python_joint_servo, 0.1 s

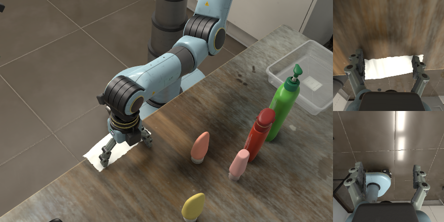R joints 53 0 32 0 -83 0, 628 -241 718, 0 0 -100, 0 -100 0, 104. L joints 37 18 66 16 -101 75, 552 395 761, -1 -2 -100, 99 -13 0, 103. Torso joints 410. Camera 877 802 1576, -48 -42 -77, -72 69 7
right.servo_j([0.933, 0.000, 0.565, -0.001, -1.446, 0.001])
right.gripper.move(0.104)
left.servo_j([0.645, 0.321, 1.152, 0.285, -1.771, 1.311])
left.gripper.move(0.103)
torso.move(0.410)

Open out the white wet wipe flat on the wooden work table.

right.servo_j([0.935, -0.001, 0.560, -0.001, -1.444, 0.001])
left.servo_j([0.638, 0.285, 1.168, 0.258, -1.783, 1.329])
left.gripper.move(0.104)
